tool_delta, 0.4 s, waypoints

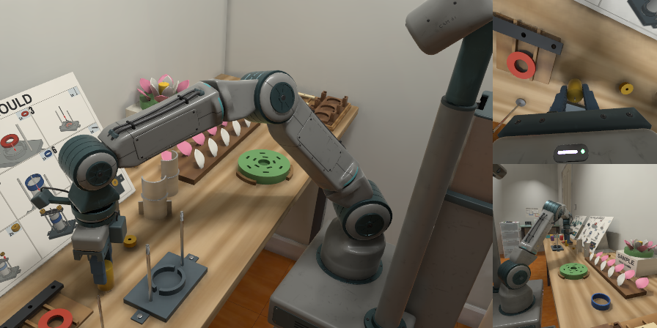R -215 607 602, 0 100 0, 2 0 100, 29. Camera 649, 3 52 85, 100 -6 0

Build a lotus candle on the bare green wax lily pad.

R492510427500500500495
